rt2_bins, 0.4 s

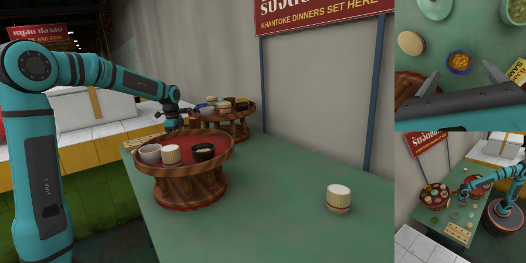R 604 305 84, 0 -1 -100, 71 71 0, 98. Base. Camera 233 -664 465, 42 85 -31, 87 -48 -13

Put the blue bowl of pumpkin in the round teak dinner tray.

0 128 128 126 128 128 128 28 128 128 128
